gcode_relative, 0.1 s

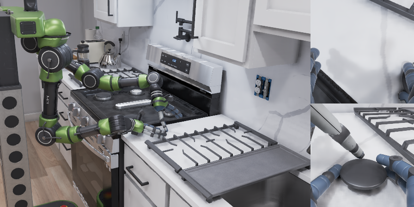R 524 -393 17, 90 -32 -31, -30 -95 13, 59, tips 0 -40 145, 12 30 146, -12 42 147. L 621 -357 37, 44 -40 -80, -83 -53 -19, 126, tips 0 75 145, 12 -74 147, -12 -74 147. Base. Camera -272 -1754 725, 46 82 -34, 88 -48 3

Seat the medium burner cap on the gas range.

T1 G91 G1 X0.0 Y0.0 Z0.0 A0.0 B0.0 C0.0 S44.2
T2 G91 G1 X1.1 Y0.1 Z5.0
